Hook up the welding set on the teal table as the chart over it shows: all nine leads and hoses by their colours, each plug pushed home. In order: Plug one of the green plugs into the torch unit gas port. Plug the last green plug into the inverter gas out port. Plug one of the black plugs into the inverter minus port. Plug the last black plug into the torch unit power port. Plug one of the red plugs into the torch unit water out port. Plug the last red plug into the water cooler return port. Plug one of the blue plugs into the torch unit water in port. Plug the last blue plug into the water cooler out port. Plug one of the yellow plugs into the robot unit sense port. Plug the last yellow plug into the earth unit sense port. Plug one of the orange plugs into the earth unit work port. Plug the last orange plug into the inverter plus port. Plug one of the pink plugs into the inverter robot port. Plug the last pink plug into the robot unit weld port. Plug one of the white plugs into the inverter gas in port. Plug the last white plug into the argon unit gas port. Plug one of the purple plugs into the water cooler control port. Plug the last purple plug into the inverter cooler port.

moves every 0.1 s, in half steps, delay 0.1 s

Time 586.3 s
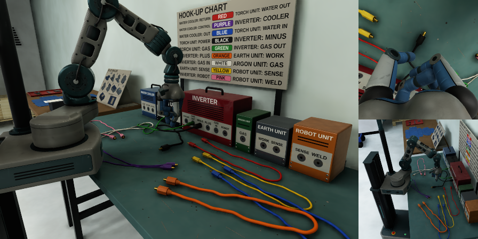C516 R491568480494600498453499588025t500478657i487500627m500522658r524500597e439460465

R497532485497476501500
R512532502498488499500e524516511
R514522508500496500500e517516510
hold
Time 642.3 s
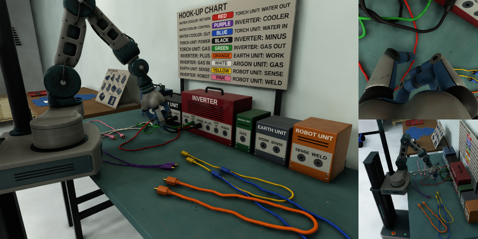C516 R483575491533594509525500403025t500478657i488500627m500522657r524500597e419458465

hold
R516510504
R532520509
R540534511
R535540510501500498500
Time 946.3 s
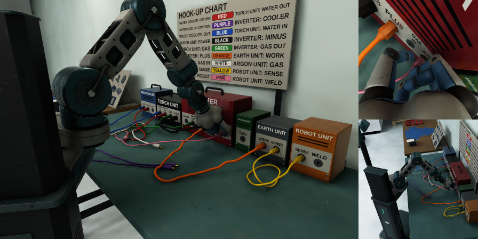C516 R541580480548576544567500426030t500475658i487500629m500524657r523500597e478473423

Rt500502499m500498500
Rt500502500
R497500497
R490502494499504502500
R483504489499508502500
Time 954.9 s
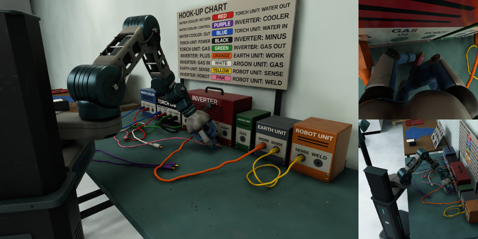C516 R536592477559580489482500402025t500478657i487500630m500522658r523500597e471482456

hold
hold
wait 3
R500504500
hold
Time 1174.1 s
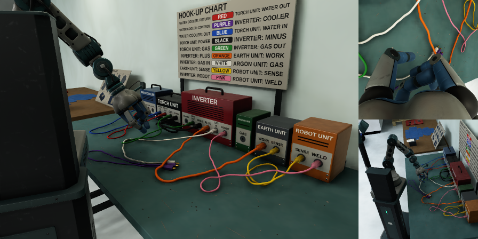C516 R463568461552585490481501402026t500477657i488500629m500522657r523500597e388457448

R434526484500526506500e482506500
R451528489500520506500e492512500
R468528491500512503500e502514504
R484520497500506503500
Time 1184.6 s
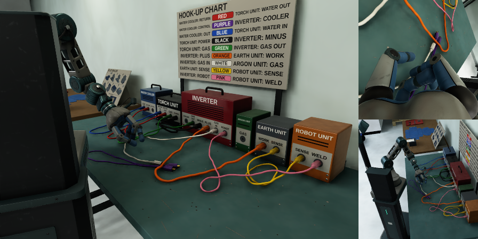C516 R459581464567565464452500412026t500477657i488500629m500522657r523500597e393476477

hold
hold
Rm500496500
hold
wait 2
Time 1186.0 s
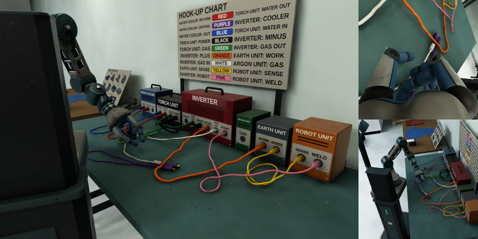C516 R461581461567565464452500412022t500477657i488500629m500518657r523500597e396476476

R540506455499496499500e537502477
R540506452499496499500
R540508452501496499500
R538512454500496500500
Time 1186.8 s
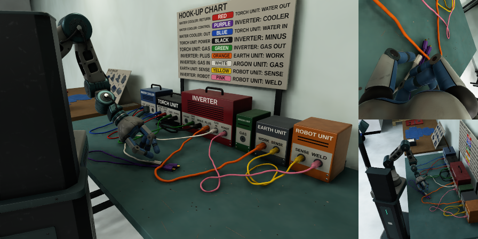C516 R476586444569565467457500410022t500477657i488500629m500518657r523500597e411478468

R517522481
R511520488501498499500
R505516494
R501510499
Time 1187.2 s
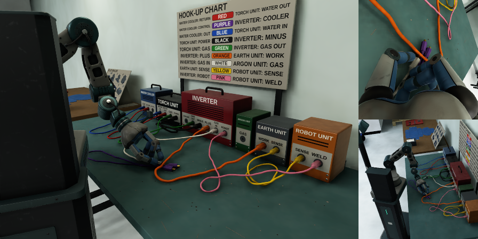C516 R480590440569565468458500409022t500478657i488500629m500518657r523500597e418481466

hold
R500500500
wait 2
Rt500509500m500495500
hold
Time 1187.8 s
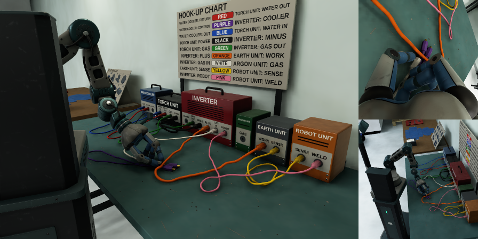C516 R480591440570564468459500409021t500478657i488500629m500518657r523500597e419482466

Rm500495500
Rm500494499
Rm500493499
Rt500501500
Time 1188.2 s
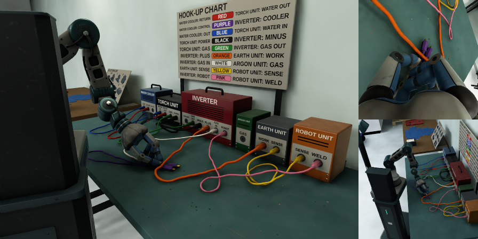C516 R480591440570564468459500409008t500486658i488500629m500513657r523500597e419482466

Rm500493498
Rt500503499m500492497
Rt500504498m500490495
Rt500505497m500489494
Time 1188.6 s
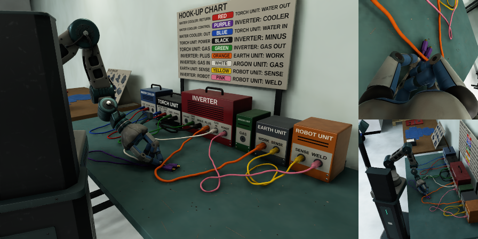C516 R480591440570564468458500409005t500485658i488500629m500509658r523500597e419482466

Rt500506497
hold
hold
hold
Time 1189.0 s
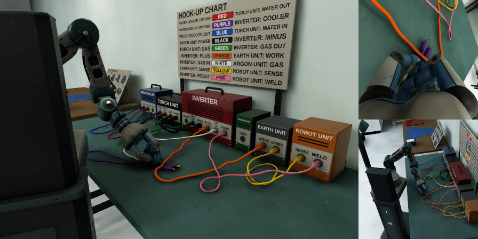C516 R480590440570564468459500409000t500487657i488500629m500506656r523500597e418482466

R498504509499498501500
R497504516499496501500
R494504522501494501500
R493506523501494501500t500499501m500503501
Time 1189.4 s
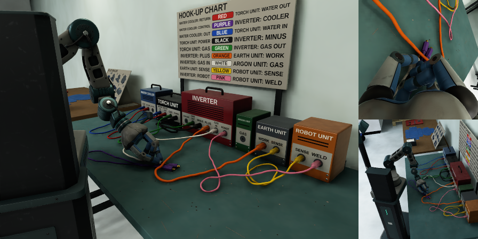C516 R479590442570564469460500408000t500487657i488500629m500506656r523500597e417482467

R494506524500494503500t500498501m500505501
R494506524500494503500m500505501
R494506524501494501500t500498501
R494506522500494500500m500499499
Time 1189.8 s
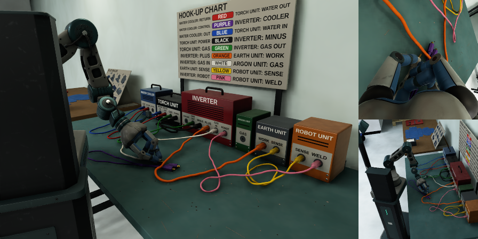C516 R478591446571565472463500407006t500485658i488500629m500510657r523500597e416482468

R495508514t500501500m500495498
R499510507
R500512503501498501500
R499514501t500503498m500494499
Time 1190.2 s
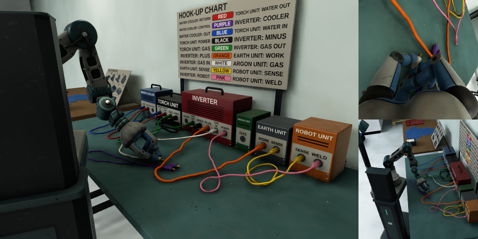C516 R478591448572564474466500406007t500485658i488500629m500511657r523500597e415483470

R499514501t500504497
Rt500506496
Rt500507496m500494499
Rt500509496m500493498
Rt500510496
Rt500500497m500505500
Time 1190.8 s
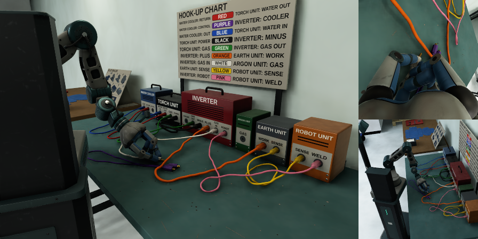C516 R478591448572564474466500406005t500486657i488500629m500510658r523500597e415483470

Rt500493498
Rm500505500
Rt500489501m500505500
Rt500494502m500505500
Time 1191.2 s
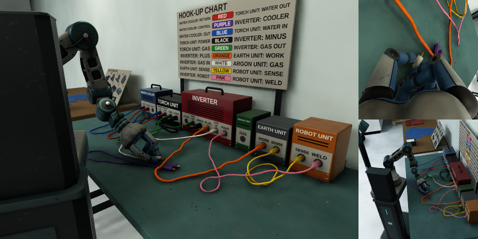C516 R478592449572565475467500406019t500478655i488500629m500516658r524500597e415484470

Rt500501502m500505500
Rt500505501m500506500
Rt500506500m500506500
Rt500508500m500504501
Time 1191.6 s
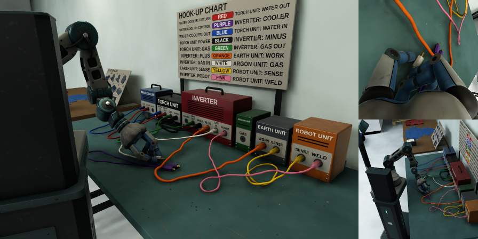C516 R478593449571565475467500406023t500479657i488500629m500520657r524500597e416484470

R501508499t500508500m500501502
Rt500506499m500495500
Rt500502499
Rt500496499m500495501
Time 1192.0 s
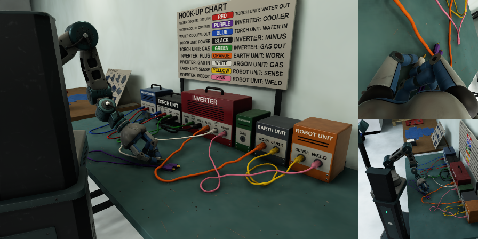C516 R478593448572565474467500406015t500486657i488500628m500520658r524500597e416484470

Rt500493499m500495501
R500506503t500493499m500495500
R502498504t500496501
Rt500500501m500497499
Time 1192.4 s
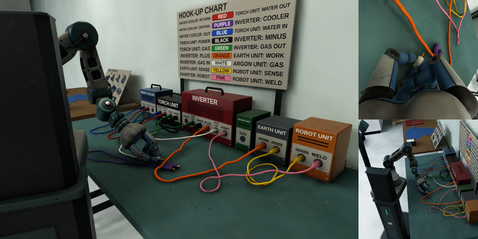C516 R478592449571565474466499406019t500479656i488500629m500516658r524500597e415483470

Rt500502501
hold
hold
R500498500
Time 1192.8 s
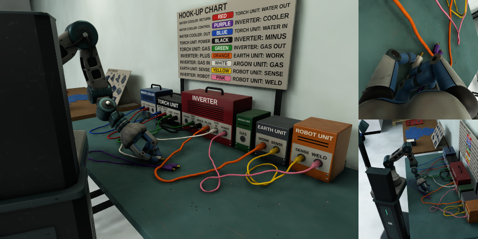C516 R478592449571565475467500406016t500480657i488500629m500515658r524500597e415483470

R499494499
R500492497
hold
hold
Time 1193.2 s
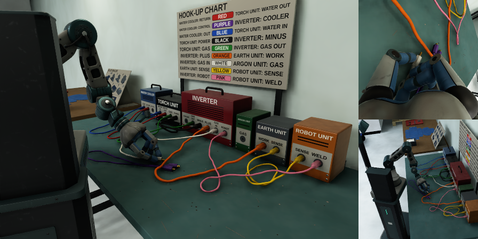C516 R478591448571565475467500406016t500481657i488500629m500515658r524500597e415482469

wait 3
R500498500
R500494500
hold
hold
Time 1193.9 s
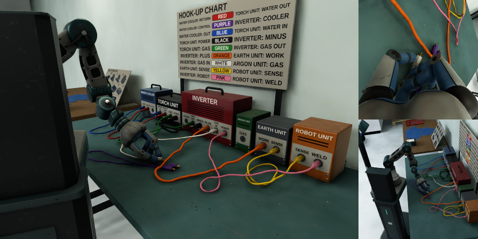C516 R478590448572565475467500406016t500481657i488500629m500515658r524500597e415481469

hold
R500506500
R500512500
hold
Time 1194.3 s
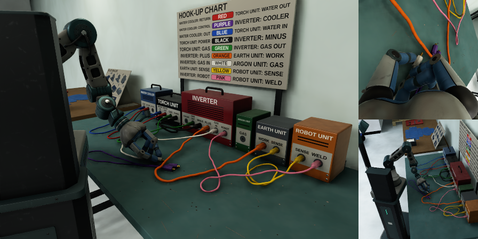C516 R478591448571565475467500406016t500481657i488500629m500515658r524500597e415483469

hold
hold
R500502500
R500504500
hold
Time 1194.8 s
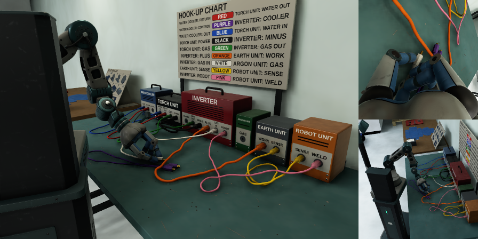C516 R478592448571565475467500406016t500481657i488500629m500515658r524500597e416483469

hold
hold
Rt500497500m500506500
Rm500505500
Rm500505499
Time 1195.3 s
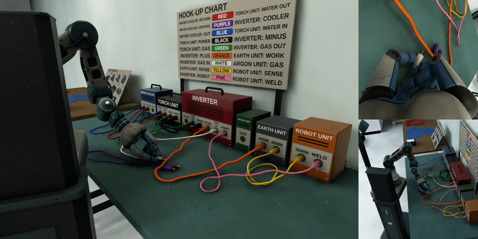C516 R478592448571565475467500406019t500479657i488500629m500517658r524500597e416483469

Rm500504500
hold
hold
hold
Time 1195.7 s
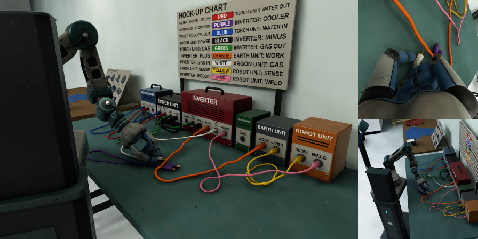C516 R478592448571565475467500406026t500478657i488500629m500522658r524500597e416483469

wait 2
R500498500
R501494501
R509494502499496499500
R517498502499494499500
R516504501
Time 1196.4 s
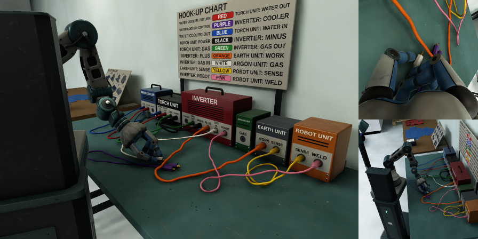C516 R478591449572565475468500405026t500478657i488500629m500522658r524500597e416483469

R507508501
hold
hold
hold
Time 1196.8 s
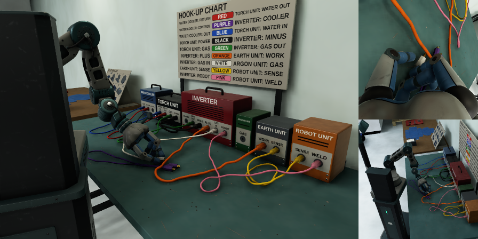C516 R480592449572565476469499405026t500478657i488500629m500522658r524500597e417484469

hold
Rt500509500m500491498
R500502500m500490496
Rm500490496
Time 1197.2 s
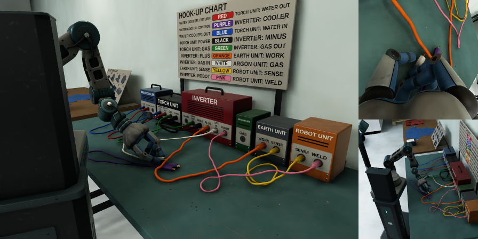C516 R480592449572565476469499405018t500482658i488500629m500519657r524500597e417484469

Rt500503500m500490496
Rt500505499m500489495
Rt500506498
Rt500508497
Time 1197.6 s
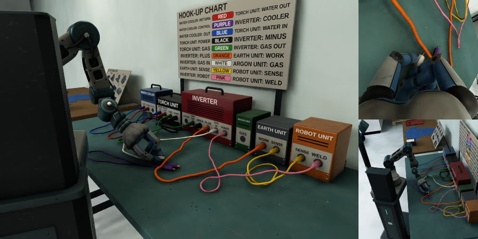C516 R480592449573565476469500405012t500485659i488500629m500516656r524500597e417484469

Rt500509496
Rt500510495
Rt500511494
hold
